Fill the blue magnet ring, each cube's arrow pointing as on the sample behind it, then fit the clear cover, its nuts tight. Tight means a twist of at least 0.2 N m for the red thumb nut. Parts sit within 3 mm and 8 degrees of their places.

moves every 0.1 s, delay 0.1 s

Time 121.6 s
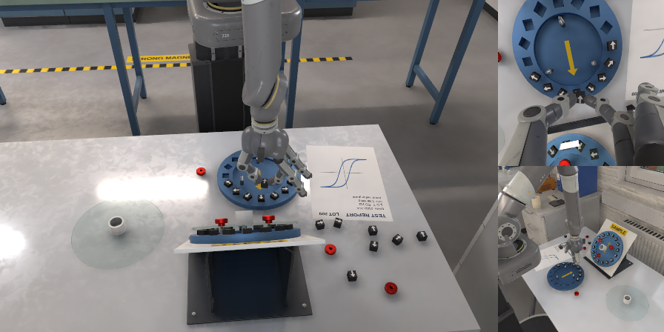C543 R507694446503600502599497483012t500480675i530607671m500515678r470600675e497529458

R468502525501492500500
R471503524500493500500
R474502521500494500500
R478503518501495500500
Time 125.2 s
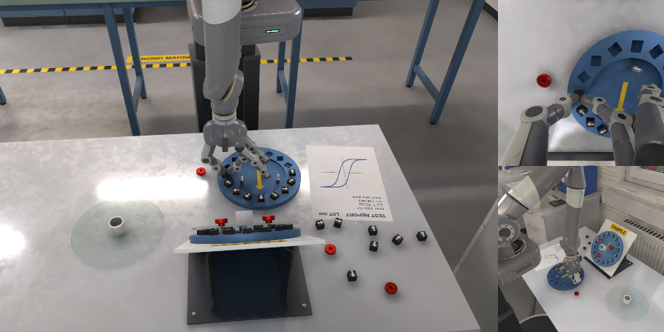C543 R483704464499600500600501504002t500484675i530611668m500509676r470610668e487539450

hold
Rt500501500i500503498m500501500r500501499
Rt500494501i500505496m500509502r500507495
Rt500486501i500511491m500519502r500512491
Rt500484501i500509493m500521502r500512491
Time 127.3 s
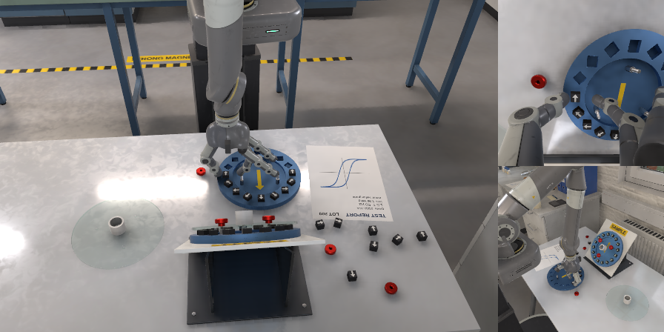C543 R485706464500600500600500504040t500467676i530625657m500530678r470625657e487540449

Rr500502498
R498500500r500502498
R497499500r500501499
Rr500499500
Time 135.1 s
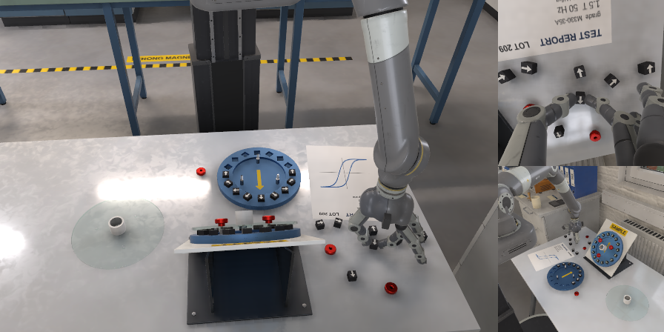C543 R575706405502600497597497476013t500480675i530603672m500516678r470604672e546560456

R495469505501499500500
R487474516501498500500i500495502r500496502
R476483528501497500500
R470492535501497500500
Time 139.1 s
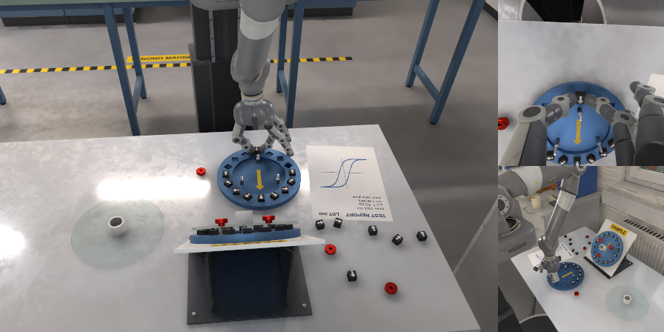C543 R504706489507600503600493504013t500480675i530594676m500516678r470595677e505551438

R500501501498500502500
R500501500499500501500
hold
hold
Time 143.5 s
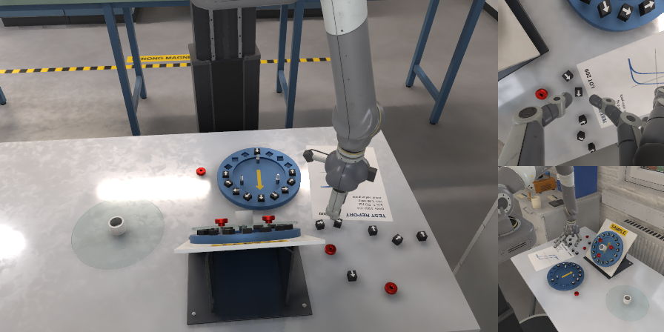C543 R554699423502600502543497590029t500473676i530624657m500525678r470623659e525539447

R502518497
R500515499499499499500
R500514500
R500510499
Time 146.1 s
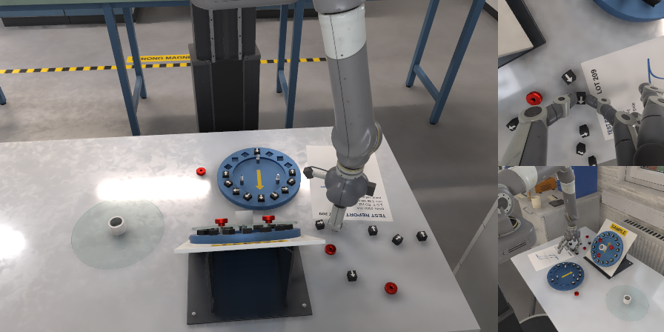C543 R555708422503600501539498592013t500481676i530606671m500517678r470606671e526549445

R498469502500501500500r500493503
R490471511500503500500
R478480524501504499500i500496502
R468490533501504499500
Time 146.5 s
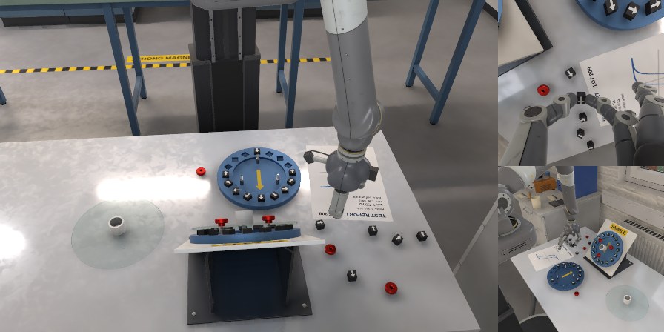C543 R553696424503600501541498591013t500481676i530598675m500517678r470596676e524537448

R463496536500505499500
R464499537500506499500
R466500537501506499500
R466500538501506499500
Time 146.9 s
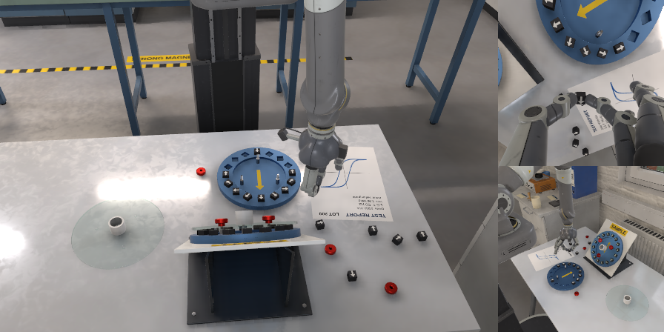C543 R538693439505600501548497588013t500481676i530595677m500517678r470595676e522529450

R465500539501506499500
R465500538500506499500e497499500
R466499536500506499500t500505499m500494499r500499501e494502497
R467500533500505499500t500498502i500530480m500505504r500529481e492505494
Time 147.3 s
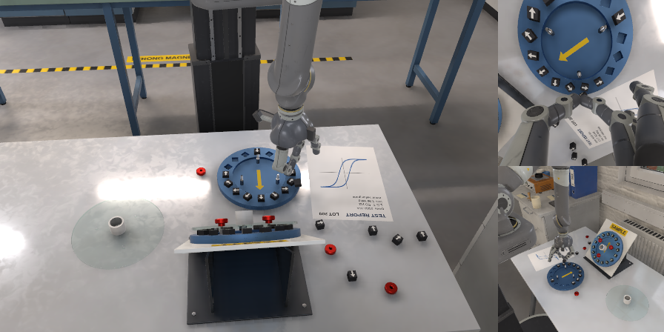C543 R523693456507600500556496583000t500487674i530594677m500507674r470595676e521527450

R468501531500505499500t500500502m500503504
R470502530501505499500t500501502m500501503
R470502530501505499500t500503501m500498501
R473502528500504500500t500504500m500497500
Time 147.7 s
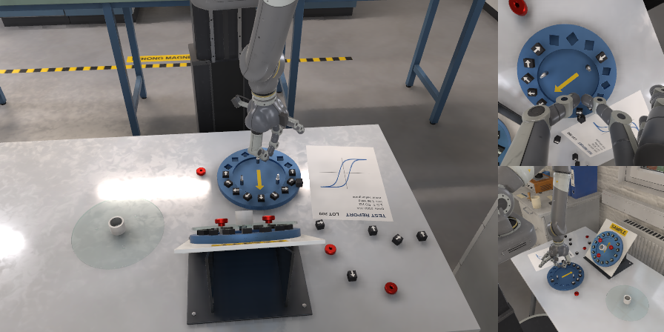C543 R509694470509600500563494578000t500487675i530622659m500510678r470622659e517530447

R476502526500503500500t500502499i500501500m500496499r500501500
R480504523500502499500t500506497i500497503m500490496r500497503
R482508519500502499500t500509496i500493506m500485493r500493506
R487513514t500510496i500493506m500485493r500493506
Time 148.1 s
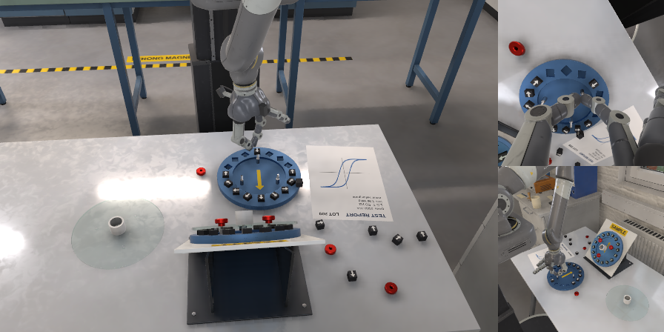C543 R498695482510599500566494575000t500488676i530624657m500508678r470624657e512538443

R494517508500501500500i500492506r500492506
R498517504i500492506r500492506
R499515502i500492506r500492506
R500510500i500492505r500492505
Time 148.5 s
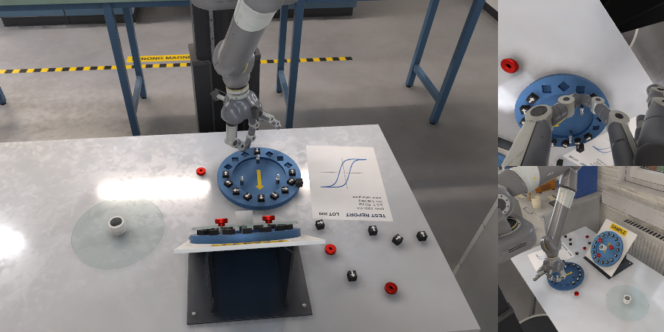C543 R495701486510599500568493573000t500489675i530615665m500507678r470615665e511549440

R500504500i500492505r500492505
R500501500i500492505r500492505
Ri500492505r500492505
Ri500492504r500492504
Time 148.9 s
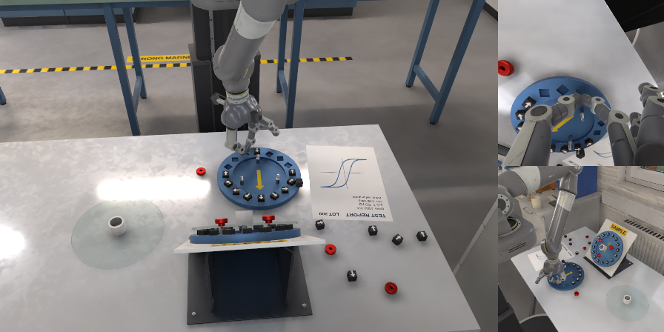C543 R495704486510599499568493573000t500489675i530605671m500507678r470605671e511552439

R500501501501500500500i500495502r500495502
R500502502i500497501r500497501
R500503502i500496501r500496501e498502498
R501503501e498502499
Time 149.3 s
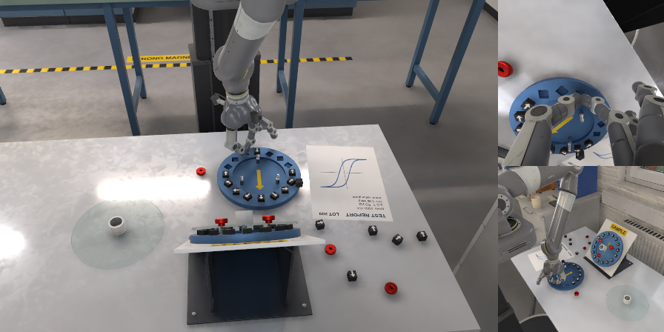C543 R495705486510599500568493573000t500489675i530598675m500507678r470598675e511553439

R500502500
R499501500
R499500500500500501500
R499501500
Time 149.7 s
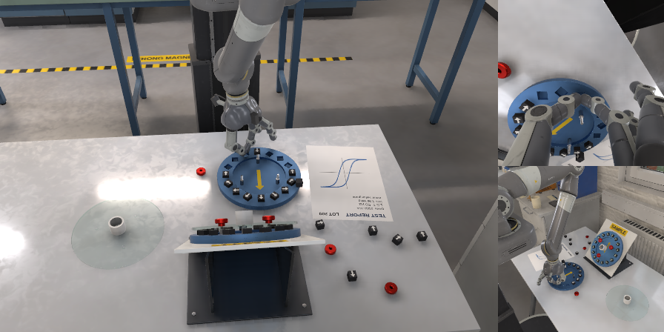C543 R495706487510599500568493573000t500489675i530594676m500507678r470594676e510553439

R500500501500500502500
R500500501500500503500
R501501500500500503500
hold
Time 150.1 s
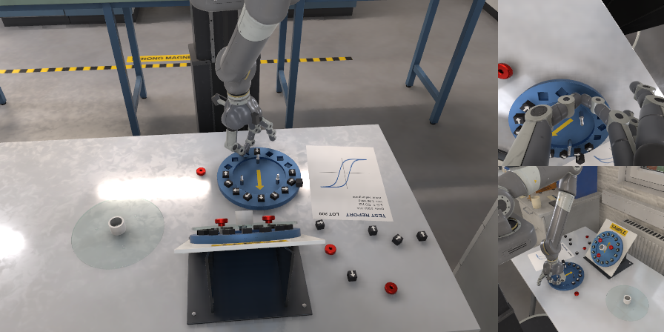C543 R494706487507600500568495573000t500489675i530594676m500507678r470594676e513553440

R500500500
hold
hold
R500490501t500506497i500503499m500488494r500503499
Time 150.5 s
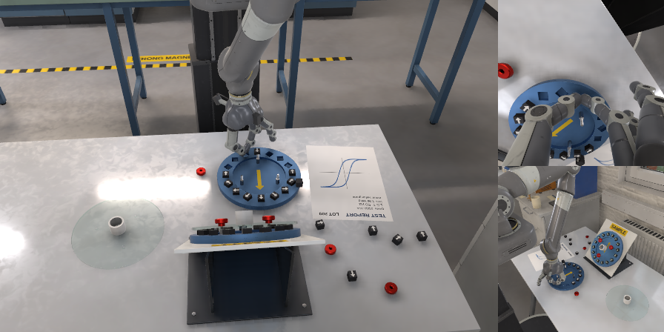C543 R495706487506600500568496573000t500489675i530594676m500507678r470594676e515553440

R500480501500502500500t500498499i500512494m500499498r500513494
R501479499500507498500t500488500i500522488m500512500r500522488
R501482497501513495500t500485501i500521487m500516501r500521487
R503486494501516494500i500516489r500516489
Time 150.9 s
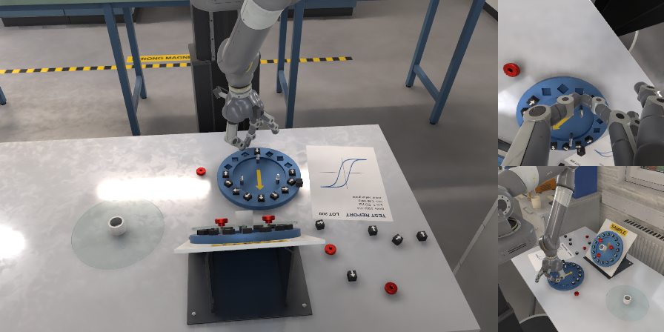C543 R495699487507600500571495570000t500487675i530605671m500509677r470605671e513546441

R506490492501516495500i500512491r500512491
R509493492502516495500t500497500m500503500
R510495492502516494500
R508497492502516494500r500502498e459496498
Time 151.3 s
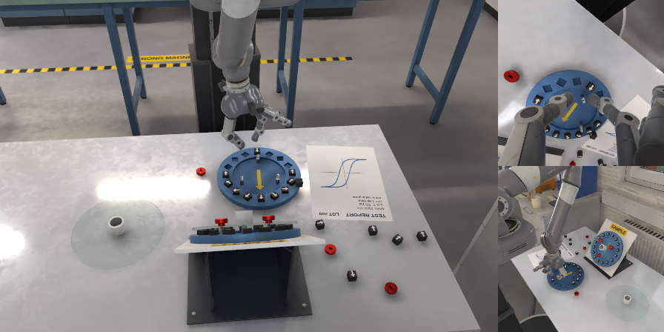C543 R498694484515599499586488550025t500474676i530624658m500523678r470623658e497539440

R508499492503516494500e460498499
R508500492503516494500e463500500
R508500493503516494500e464501501
R508500493504516494500e464503502
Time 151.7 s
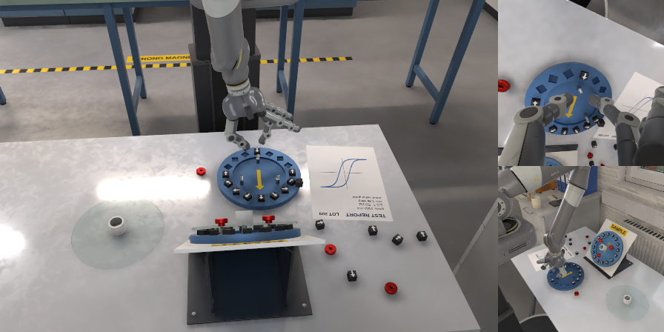C543 R502694481523597498594479527026t500474676i530625657m500523678r470623659e481538439

R508501493504516495500e465504503
R508501492504515495500e466506505
R508501492505515494500e466506506
R507501492505515494500e466507507
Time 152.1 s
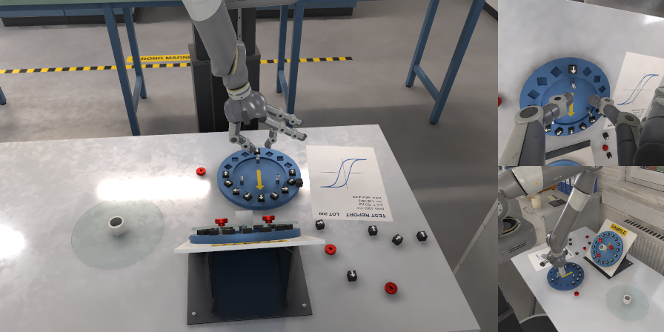C543 R505694478529596498596471502026t500474676i530625657m500523678r470623659e467540441

R506501493505516494500
R506500493505516495500
R507499494506515495500
R508500494506515494500
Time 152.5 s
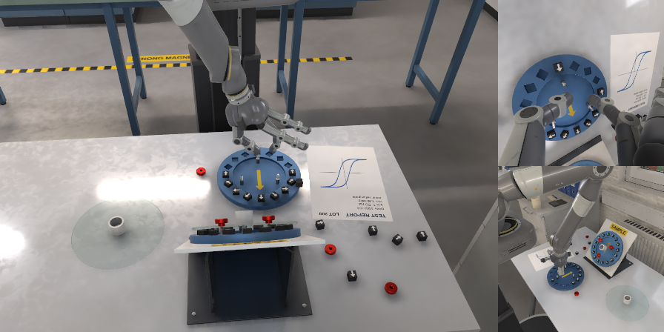C543 R509694474536593497590464477026t500474676i530625657m500523678r470623659e454542444

R508501493506515494500
R508501493507514495500
R508500493507514495500
R509501493507515495500
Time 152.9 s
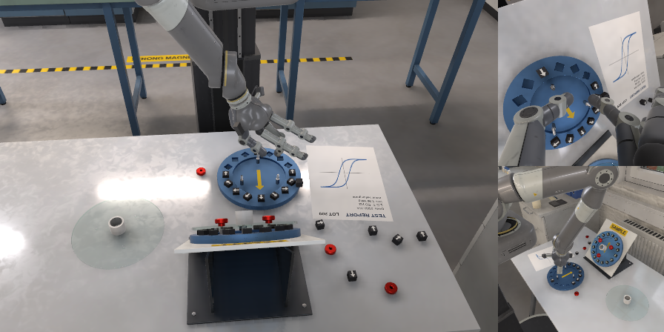C543 R512694471543590497579461453026t500474676i530625657m500523678r470623659e443547448

R508501492507515495500
R509500493508514494500
R509499493508514494500
R507500493508514495500
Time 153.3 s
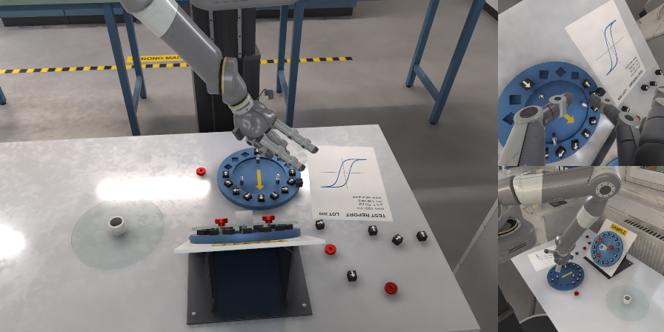C543 R517694468549587498563463432026t500474676i530625657m500523678r470623659e433552452

R507500493509513495500
R508500493509513495500
R509500493509514495500
R509501493510514495500
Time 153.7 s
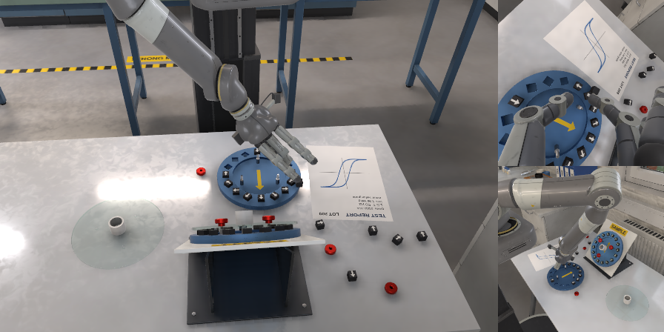C543 R520694465554584498545469416026t500474676i530625657m500523678r470623659e426557456

R509501492510513495500
R509501491510512495500
R509501490510512495500
R511501491510512495500
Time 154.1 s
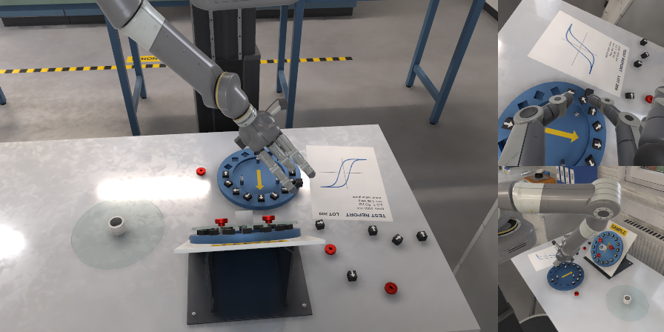C543 R525694461560580499525481405026t500474676i530625657m500523678r470623659e422563459

R512502491510512496500
R512505490508509497500
R512507489506506498500
R508509493
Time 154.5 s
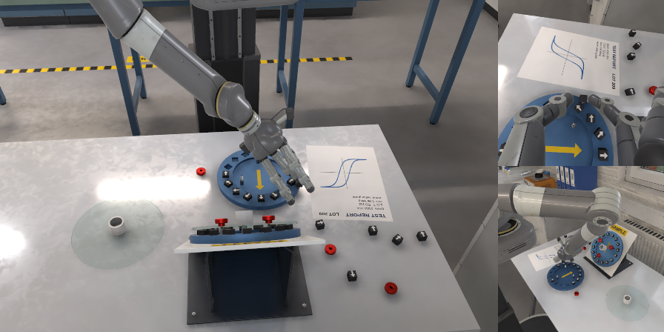C543 R530696457565576500508494400026t500474676i530625657m500523678r470623659e422569460

R504510498500501499500
R500506500
hold
hold
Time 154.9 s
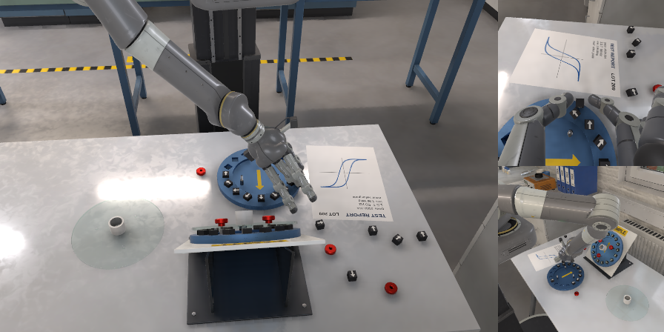C543 R532699455566575501505497400026t500474676i530625657m500523678r470623659e423574459

hold
R500506499
R500512499
R500513500
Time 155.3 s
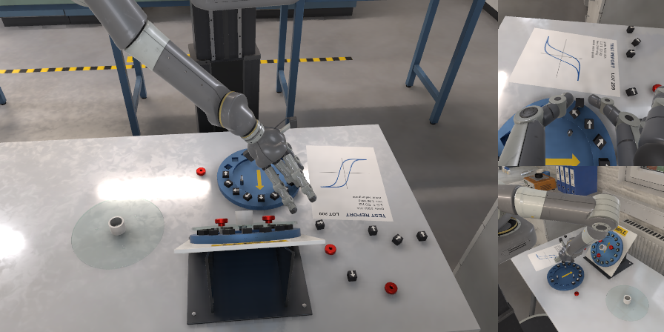C543 R532700455566575500505497400026t500474676i530625657m500523678r470623659e423575459

R500510501
R499509500
R499507500
R499504500
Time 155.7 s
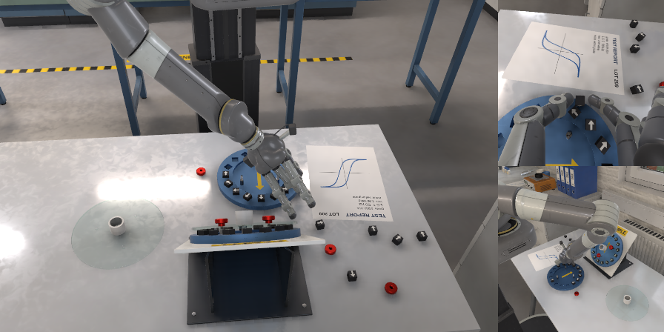C543 R532705455566575500505496400026t500474676i530625657m500523678r470623659e423579460

hold
hold
Rt500505500m500495500r500502498
R500502499
Rt500505500m500494500
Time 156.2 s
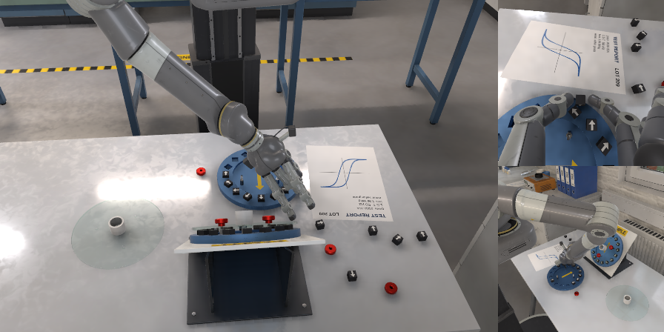C543 R532706455566575501504497400025t500475676i530625657m500523678r470623659e423580460

Rt500506500m500494500
Rt500506500m500494500
Rt500506499m500499499
R499502498t500503499m500497499
